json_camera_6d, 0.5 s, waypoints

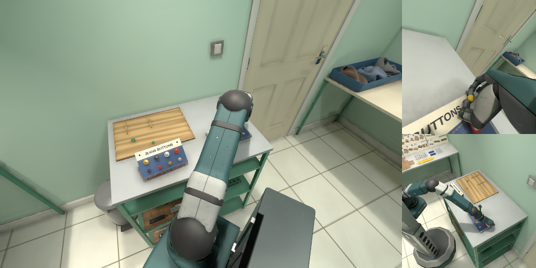R 225 -56 1075, -16 59 79, 61 -57 55, 3, tips 19 33 107, 20 57 107, 7 45 63. Base. Head -60 46. Camera 748, 0 -70 -72
{"arm": {"position": [0.225, -0.056, 1.075], "rotation": [-0.777, -0.570, 0.266, 0.609, -0.573, 0.548], "gripper": 0.003, "thumb": [0.019, 0.033, 0.107], "index": [0.020, 0.057, 0.107], "middle": [0.007, 0.045, 0.063]}, "base": [0.000, 0.000, 0.000], "head": [-1.049, 0.800]}

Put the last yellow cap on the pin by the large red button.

{"arm": {"position": [0.227, -0.056, 1.073], "rotation": [-0.772, -0.575, 0.271, 0.614, -0.564, 0.552], "gripper": 0.000, "thumb": [0.019, 0.037, 0.104], "index": [0.019, 0.053, 0.105], "middle": [0.007, 0.044, 0.063]}, "base": [0.000, 0.000, 0.000], "head": [-1.048, 0.800]}
